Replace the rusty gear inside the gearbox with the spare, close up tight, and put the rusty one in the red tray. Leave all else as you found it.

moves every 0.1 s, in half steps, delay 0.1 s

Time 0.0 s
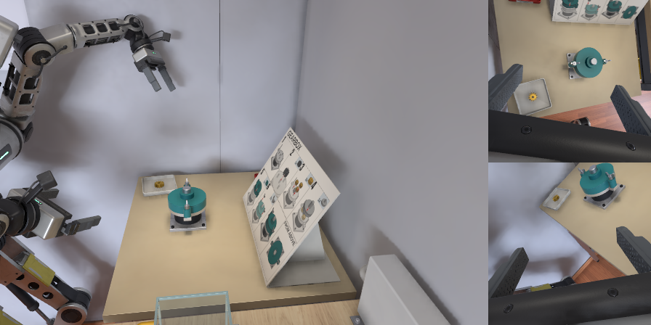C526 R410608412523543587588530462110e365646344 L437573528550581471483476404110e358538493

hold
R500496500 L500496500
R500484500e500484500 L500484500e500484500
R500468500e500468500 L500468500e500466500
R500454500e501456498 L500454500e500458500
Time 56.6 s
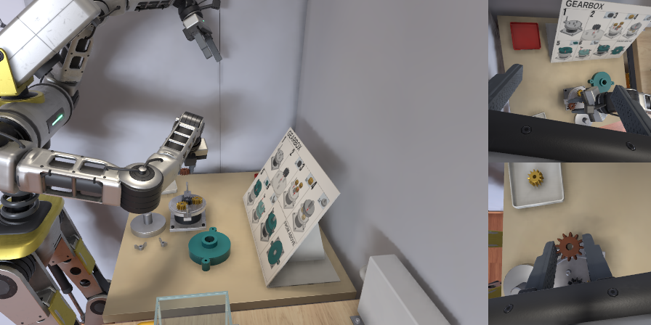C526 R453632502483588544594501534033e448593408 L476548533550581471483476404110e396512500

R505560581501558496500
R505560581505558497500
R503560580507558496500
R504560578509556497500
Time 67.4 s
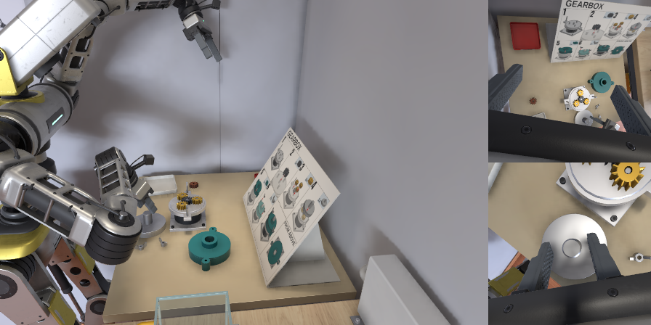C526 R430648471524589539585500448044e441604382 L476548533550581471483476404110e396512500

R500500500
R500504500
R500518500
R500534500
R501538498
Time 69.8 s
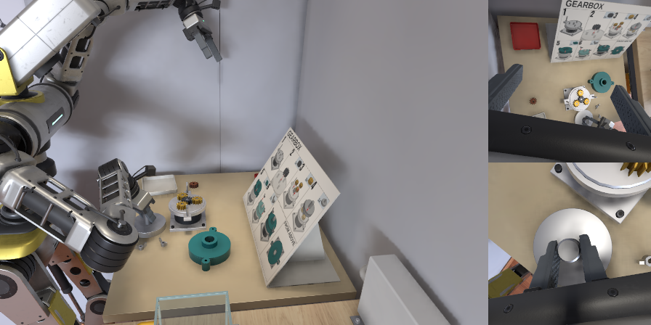C526 R430656471524589538585500448026e439608381 L476548533550581471483476404110e396512500

R501428504
R503408503
R513400506
R530408513502502499500
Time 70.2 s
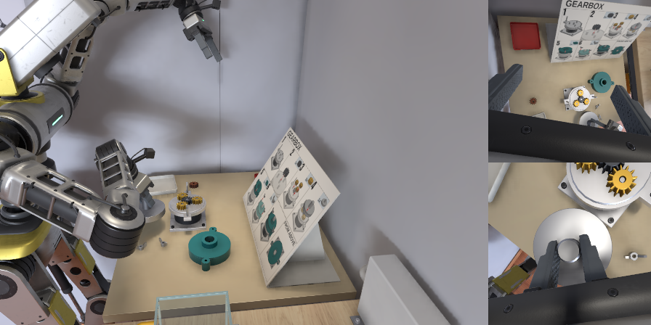C526 R430640472523589538585500448026e443602383 L476548533550581471483476404110e396512500

R556432523501504498500
R578454531500506500500
R589468537500506500500
R589478537502506499500
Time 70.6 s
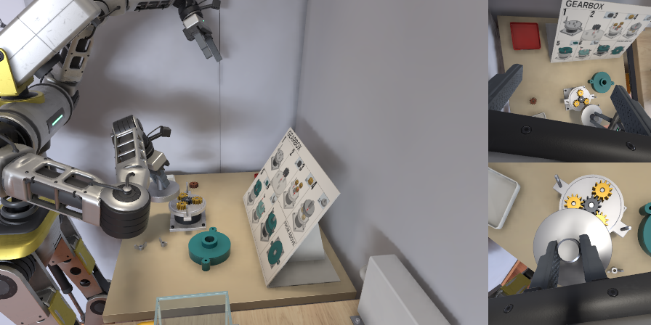C526 R444628477524590537584500445026e446593387 L476548533550581471483476404110e396512500

R573506528
R554532520501502498500
R528544510e498514508
R510536503e496512499
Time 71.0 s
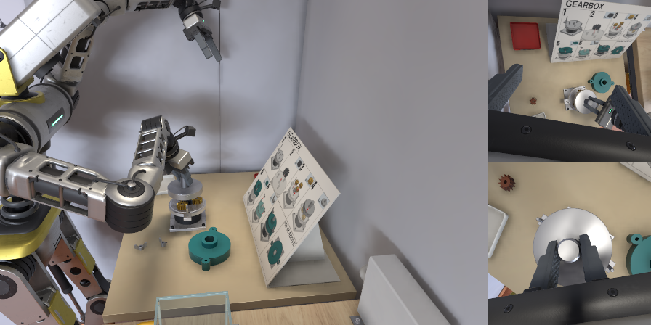C526 R458631483526589537582500443026e447593391 L476548533550581471483476404110e396512500

R499520498e497510497
Re499504498
R498498499
hold
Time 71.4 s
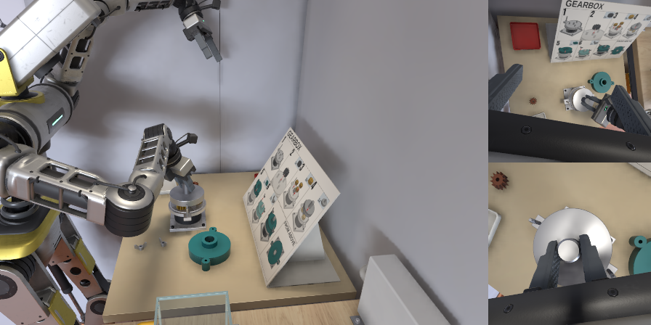C526 R458636483526589537582500443026e447595391 L476548533550581471483476404110e396512500

R498498499
R498502499
R498506499502502499500
R500508500
R501508498
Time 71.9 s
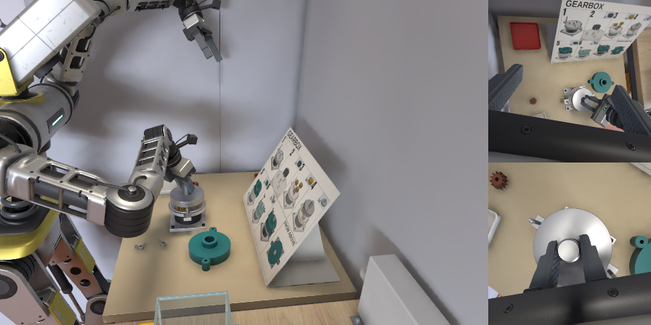C526 R458637483526589537582500443026e446596391 L476548533550581471483476404110e396512500

R501506498
R498506499
R498508499
R498508499
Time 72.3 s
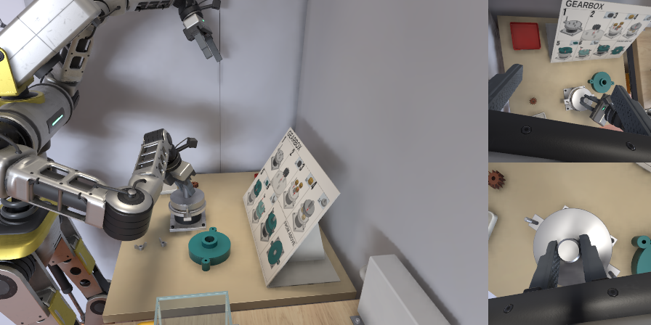C526 R458639483527589538582500442026e446597390 L476548533550581471483476404110e396512500

R500504500
hold
hold
R500496500
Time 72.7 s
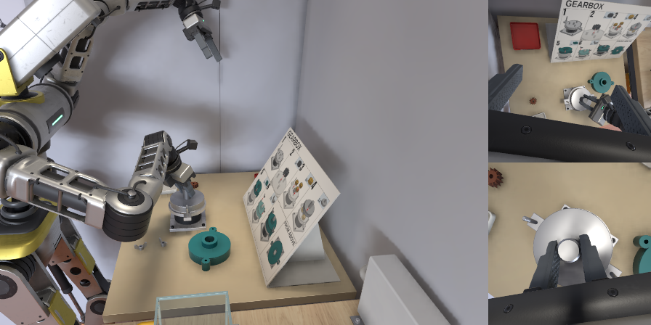C526 R458640483526589537582500442026e446598391 L476548533550581471483476404110e396512500

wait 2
R498496499500500500500
R500500500500500500533
R500500500
hold
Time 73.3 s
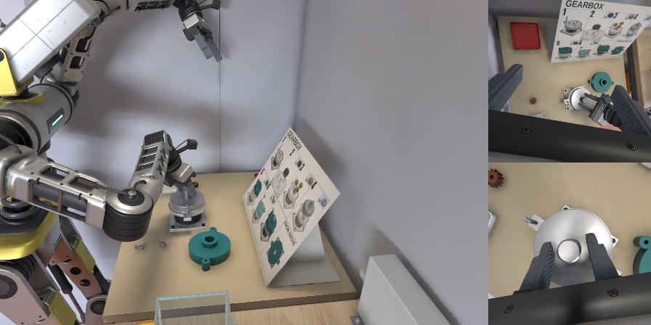C526 R458640483527589538582500442055e446598391 L476548533550581471483476404110e396512500

hold
R500498500
R500480500
R501456496
R506434487500502500500
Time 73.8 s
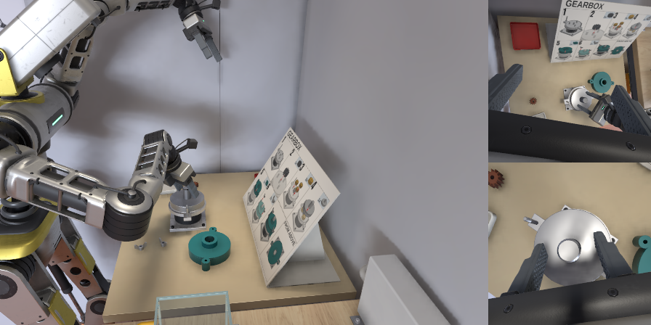C526 R458639483527589537582500442059e446597391 L476548533550581471483476404110e396512500

R515430469500506500500
R532466443502512501500
R544508421502518499500
R549534412502520499500
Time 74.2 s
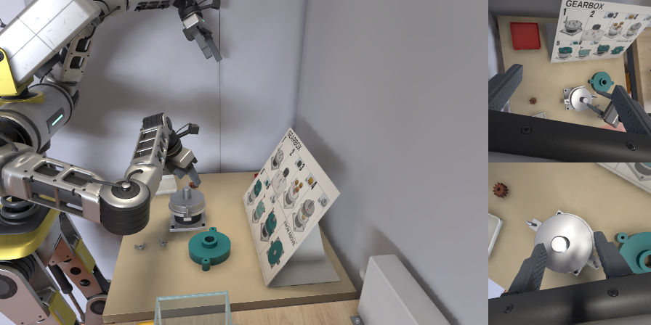C526 R462627476529589537579500439059e446591385 L475548533550581471483476404110e396512500

R549540412501520498500
R546542414501520498500
R545546417503518497500
R540556428503516497500
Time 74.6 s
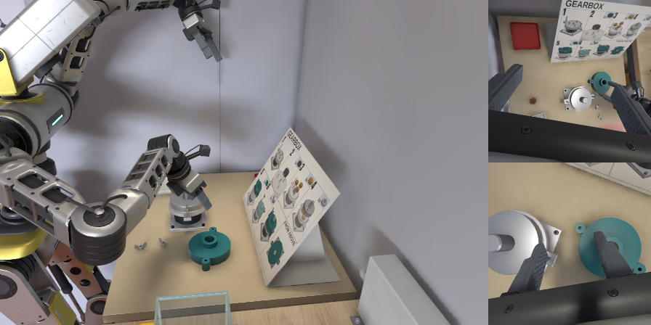C526 R473635457535588533569500427059e439594369 L476548533550581471483476404110e396512500

R531564445501512498500
R515558469500506500500
R505544491e493510496
R500524500
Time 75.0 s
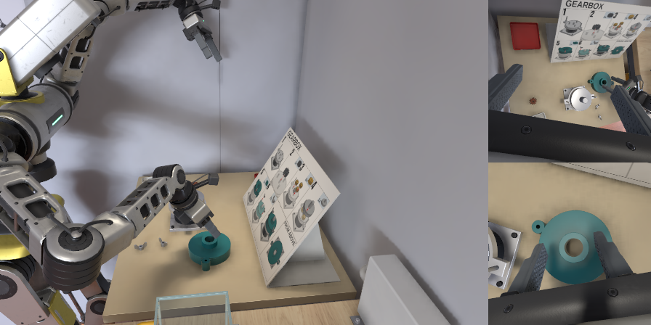C526 R479647445539587531562501422059e433599360 L476548533550581471483476404110e396512500

hold
hold
R500500500
R500510500500502500500
R501520498
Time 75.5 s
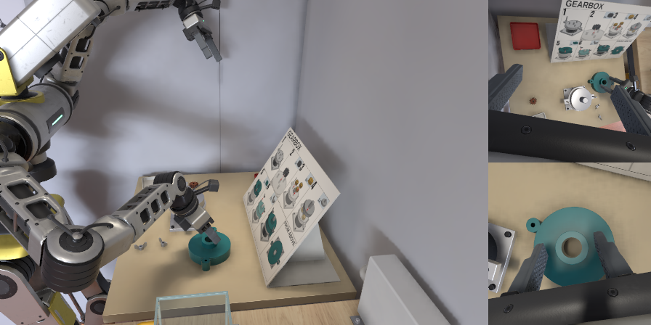C526 R479650445539587531562500422059e433599361 L476548533550581471483476404110e396512500

R499526498498502499500
R498522499
R499512502
hold
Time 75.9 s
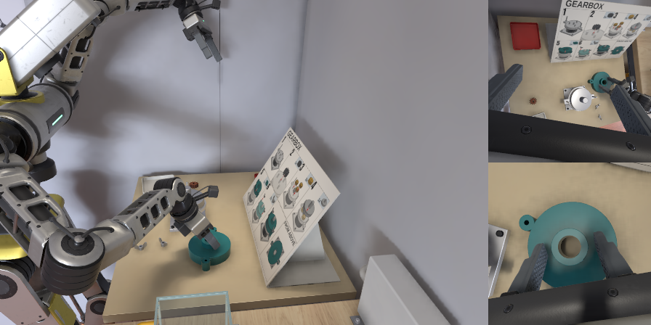C526 R479655445539587530561500421059e432601361 L476548533550581471483476404110e396512500

hold
hold
R500500500500500500460
R500500500500500500460
R500500500500500500460
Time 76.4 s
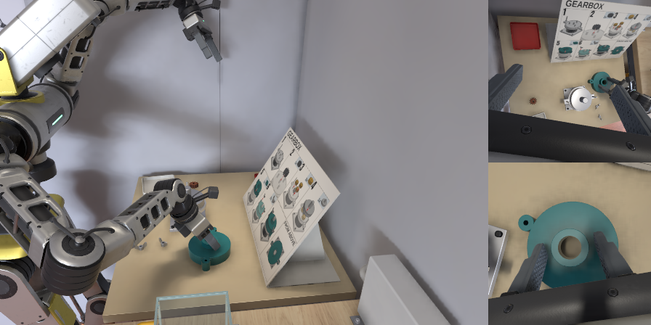C526 R479655445539587530561500421054e432602361 L476548533550581471483476404110e396512500

R500500500502500501490
R500500500502500501490
R500500500500500500490
hold
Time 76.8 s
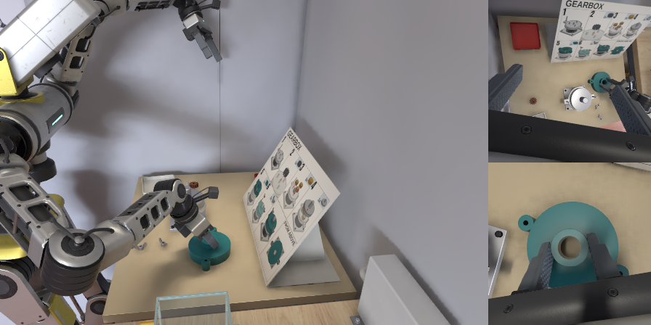C526 R479655445539587530561500421043e432602361 L476548533550581471483476404110e396512500

hold
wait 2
R500480500
R500456500
R502426501
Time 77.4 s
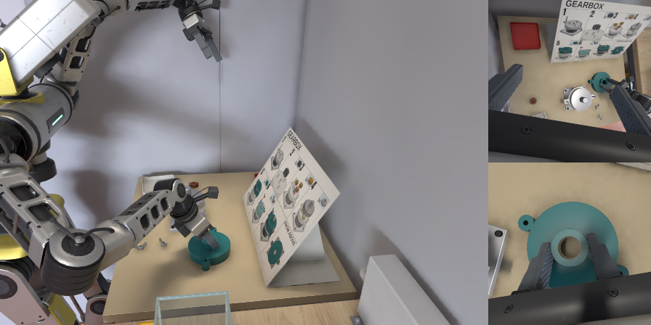C526 R479654445539587530561500421043e432601361 L476548533550581471483476404110e396512500

R499408502
R494400513
R486406527500496500500e524460518
R470426552500492500500e530468532
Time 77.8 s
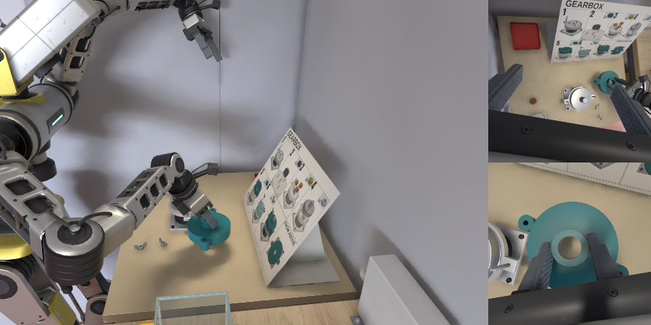C526 R479636446539587530561500421043e435594361 L476548533550581471483476404110e396512500

R460448574500488500500e535484552
R454464586500486500500e536492567
R451472590502486501500e533492570
R449474589502486499500e530490576
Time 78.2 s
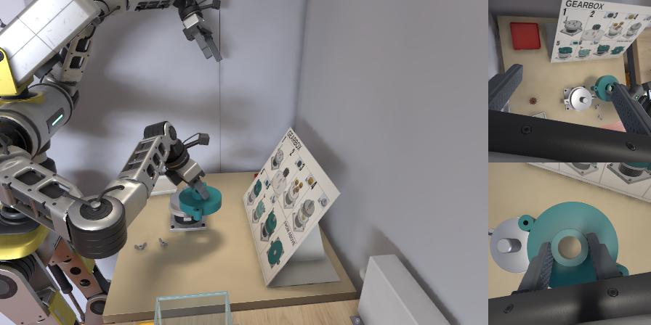C526 R471624460537587533567500426043e442590372 L476548533550581471483476404110e396512500

R452478586501486498500e525490576
R460504574500488500500e516504565
R468532557502490501500e506518550
R483544530e499524525
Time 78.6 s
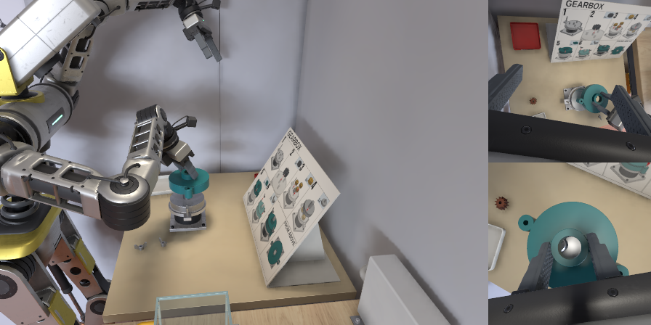C526 R460621478534587536574500433043e447589388 L476548533550581471483476404110e396512500

R493540508
R498522499
hold
R500498500
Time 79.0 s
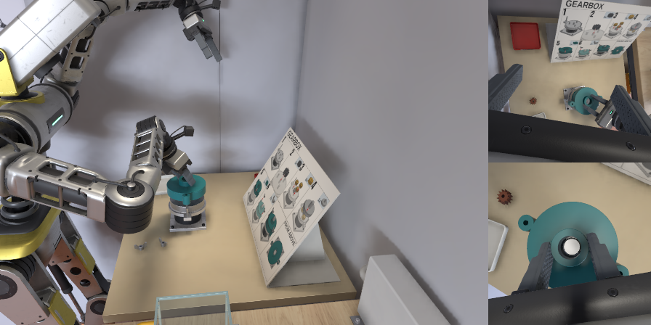C526 R458629482532587538576501435043e447593391 L476548533550581471483476404110e396512500

hold
R500500500
R500504500
R500508500498500499500
R500508500
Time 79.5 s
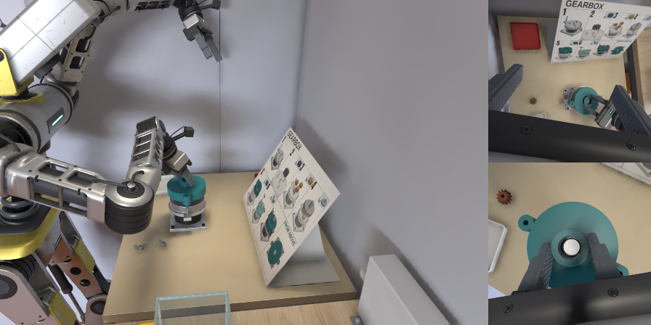C526 R458630483532587538576500435043e447593391 L476548533550581471483476404110e396512500

R500510500
R500510500
R501510498
R501510498
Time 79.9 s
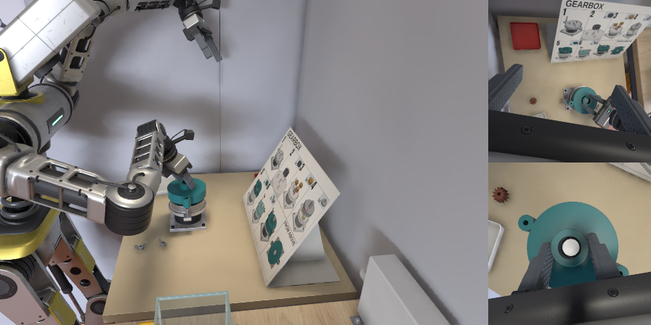C526 R458632483533587537576500435043e447594391 L476548533550581471483476404110e396512500

R500510500
R500510500
R500510500
R501510498
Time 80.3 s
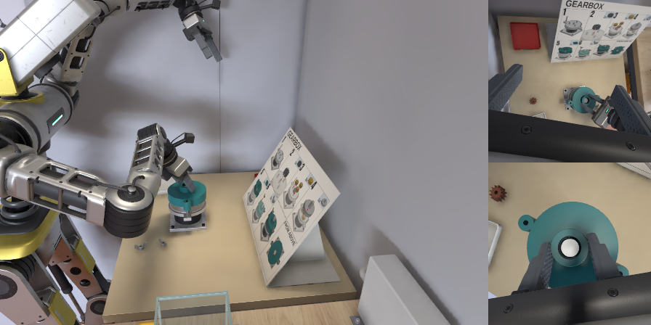C526 R458635483532587537576500435043e446596391 L476548533550581471483476404110e396512500

R500510500
R500510500
R500510500
R500510500
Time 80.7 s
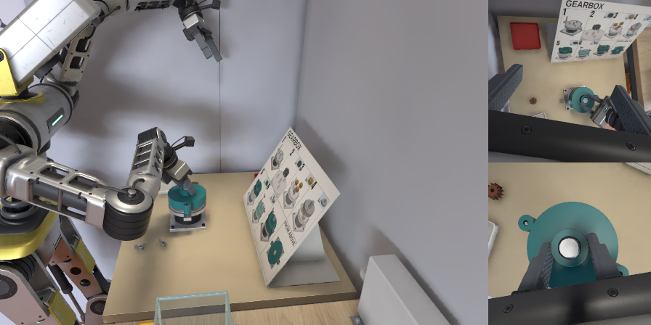C526 R458637483533587537576500435043e446597390 L476548533550581471483476404110e396512500

R501510498
R501510498
R500510500
R500506500
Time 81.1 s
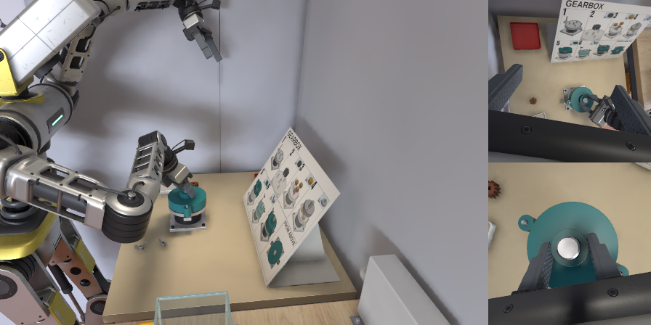C526 R458640483532587537576500435043e445598390 L476548533550581471483476404110e396512500

hold
hold
R500498500
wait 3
R500500500500500500513
hold
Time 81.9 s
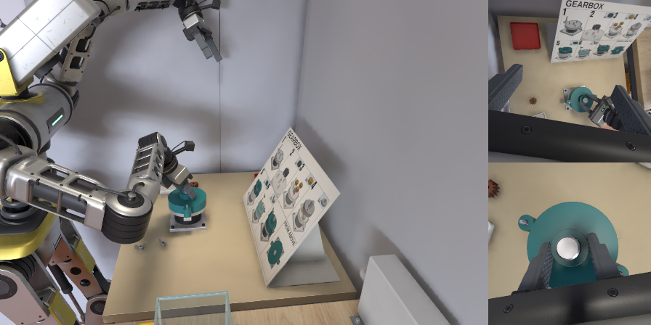C526 R458640483533587537576500435043e445599390 L476548533550581471483476404110e396512500

hold
hold
R500496500
R500478500
R498456499498498499500
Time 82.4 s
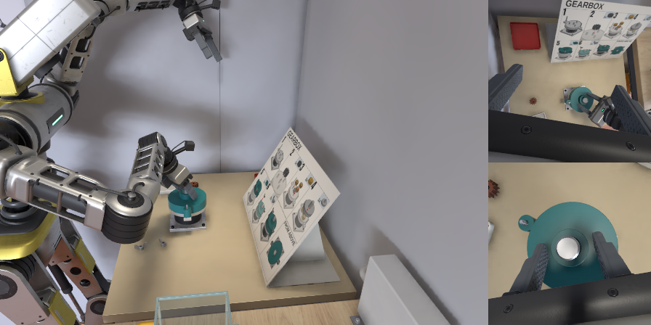C526 R458640483533587537576500435056e445599390 L476548533550581471483476404110e396512500

R495432494495488496500
R489426486488474492500
R482460476478456489500
R478502468470442487500
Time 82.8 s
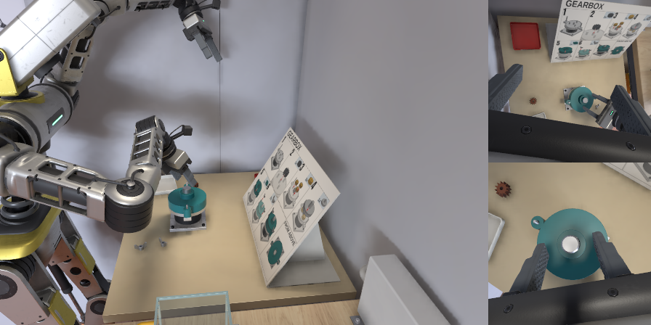C526 R457627481532588536582494442056e447591390 L476548533550581471483476404110e396512500

R475526465469434487500
R475532464469432487500
R475534465470430487500
R475534465472430488500
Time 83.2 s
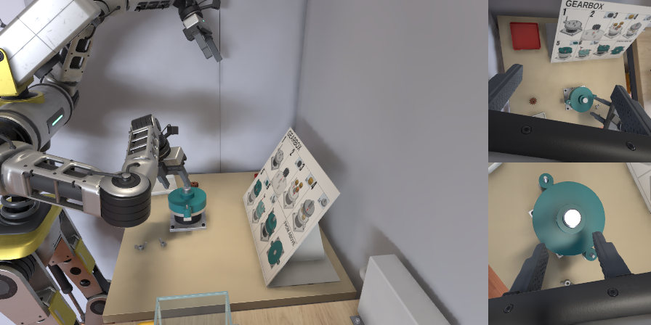C526 R452631474525592529597477489056e448586386 L476548533550581471483476404110e396512500

R473534465474430490500
R473534463473430492500
R475534464474428495500
R475532465476428495500
